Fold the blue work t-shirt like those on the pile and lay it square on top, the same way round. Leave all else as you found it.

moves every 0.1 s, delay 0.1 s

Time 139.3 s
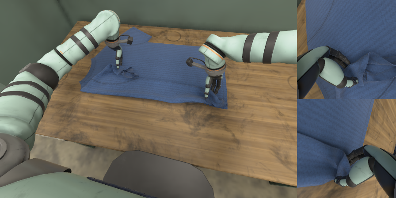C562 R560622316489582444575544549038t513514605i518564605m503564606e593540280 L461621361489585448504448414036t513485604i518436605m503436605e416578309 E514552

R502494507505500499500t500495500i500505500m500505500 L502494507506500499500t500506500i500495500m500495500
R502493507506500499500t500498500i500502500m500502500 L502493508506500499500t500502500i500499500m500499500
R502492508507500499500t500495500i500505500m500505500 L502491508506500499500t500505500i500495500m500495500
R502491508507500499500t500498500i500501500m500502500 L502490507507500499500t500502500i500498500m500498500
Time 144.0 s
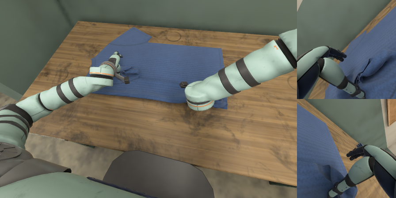C562 R565621318528594519579466551081t513489603i518589604m503590605e577530286 L463621359502591541495541409081t513511603i518411604m504411606e394593284 E514552

R509499499 L502498509
R509499500 L502498509
R509499500 L501498510
R510499500 L501498511e504496509
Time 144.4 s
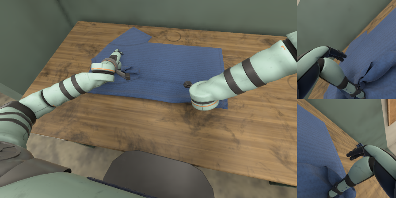C562 R569621319528594519579466551081t513489603i518589604m503590605e579529285 L463621363502591541495541409081t513511603i518411604m504411606e396593286 E514552

R510499501 L501498512e505496509
R510498502 L501497512e506497508
R510498502 L501497512e506497508
R511498502 L501498512e506498509
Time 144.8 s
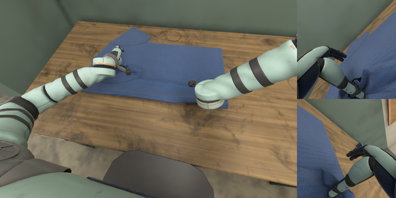C562 R573621320528594519579466551081t513489603i518589604m503590605e582529284 L464621368502591541495541409081t513511603i518411604m504411606e398591289 E514552

R511498502 L502498513e507498509
R510498502 L501497512
R506498501 L500497507
hold
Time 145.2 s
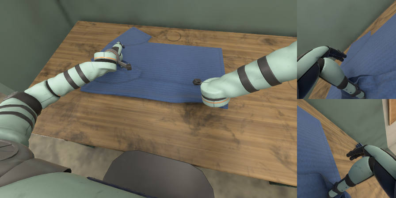C562 R577621321528594519579466551081t513489603i518589604m503590605e586528282 L464620374502591540495541409081t513511603i518411604m504411606e400590292 E514552

hold
hold
hold
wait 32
R505499501 L501498502
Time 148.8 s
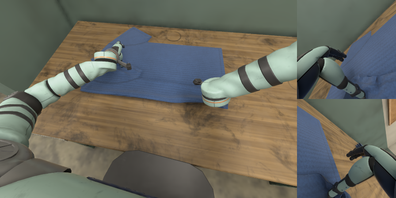C562 R577621321528594519579466551081t513489603i518589604m503590605e586528282 L464620374502591541495541409081t513511603i518411604m504411606e400590292 E514552

R509499502 L501498505
R511499503 L501498506
R511499503 L501498506
R512499504500500499500 L501497507500499500500
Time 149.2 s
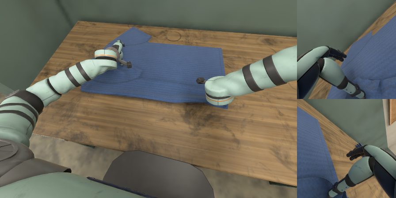C562 R581621322528594519579466551081t513489603i518589604m503590605e588528281 L464620377502591541495541409081t513511603i518411604m504411606e401590293 E514552

R513499504 L501497508
R514499504 L500497509
R515498505 L500496509
R516498505 L501496509
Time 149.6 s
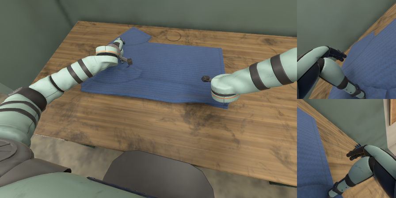C562 R586621324529594518579465551081t513489603i518589604m503590605e591528280 L464620381502591540496540409081t513511603i518411604m504411606e403589295 E514552

R515498505 L501496509
R514497507500499500500 L501496510499501500500
R513496509 L501495511497501500500
R512494510499498501500 L501494511497501500500
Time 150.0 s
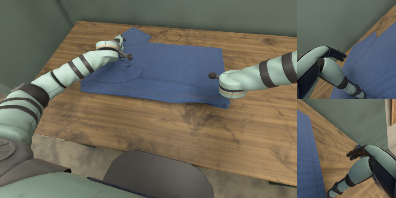C562 R594620328529594518578466552081t513489603i518589604m503590605e595528277 L465619387502592538495538408081t513511603i518411604m504411606e406587299 E514552

R512492512499497502500 L501493511497501500500
R511491513500496502500 L501492511497501500500
R510490513500496502500 L501491510497501500500e507489511
R508489513499496501500 L501491509498501500500e507489510
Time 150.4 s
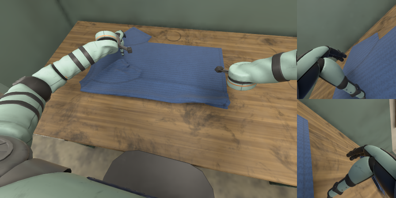C562 R598618333526595518577468556081t513489603i518589604m503590605e598527274 L465616391503594534494534406081t513511603i518411604m504411606e408584302 E514552

R507488512499496501500 L501491508498501500500
R504488510499496502500 L501491506497501500500
R502488509499495502500 L501490504497501501500
R501488509499495502500 L501490504497501501500
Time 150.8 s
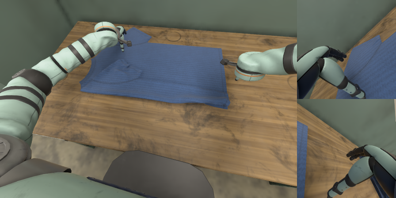C562 R600613339522596518573472562081t513489603i518589604m503590605e601525271 L466613395503595530492530405081t513511603i518411604m504411606e410579306 E514552

R500488508498496502500 L501489503497501500500
R498488507498496502500 L501489503497501500500
R496488506499496502500 L500489502497501500500
R496488505499496502500 L500489501497501500500
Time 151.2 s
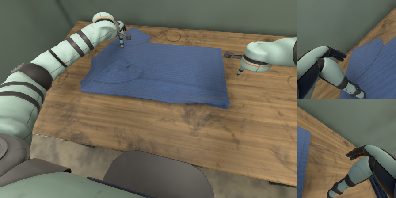C562 R599608343518597516570476567081t513489603i518589604m503590605e602523270 L466609397503597525490525404081t513511603i518411604m504411606e412576308 E514552

R496488505499496502500 L500489501497501501500
R495489504499497502500 L500490501
R495490503499497501500 L500490500498501500500
R497494502 L500493499
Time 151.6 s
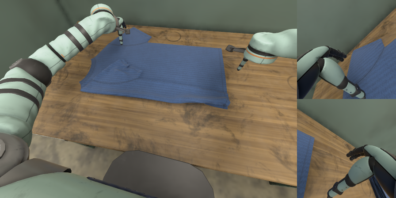C562 R598605345515598516567478571081t513489603i518589604m503590605e603521269 L466606397502598522489522403081t513511603i518411604m504411606e413574309 E514552

hold
hold
R500498498
hold
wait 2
